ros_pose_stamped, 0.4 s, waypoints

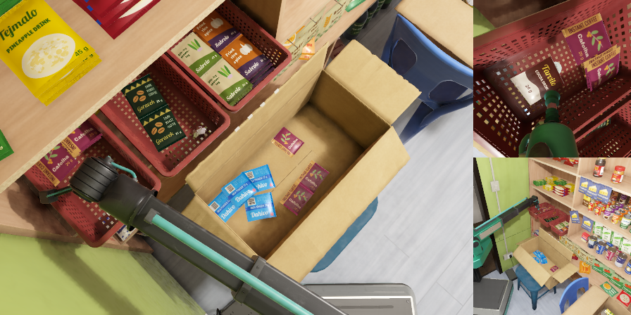R 549 793 999, 20 32 -93, 78 52 35, 40. Camera 361 479 1834, 27 0 -96, -1 -100 0
pose: {position: {x: 0.5486, y: 0.7927, z: 0.9987}, orientation: {x: 0.450, y: 0.872, z: 0.192, w: 0.015}}
gripper: {position: 0.0400}

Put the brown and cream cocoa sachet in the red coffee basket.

pose: {position: {x: 0.5072, y: 0.7256, z: 1.0566}, orientation: {x: 0.432, y: 0.837, z: 0.335, w: 0.026}}
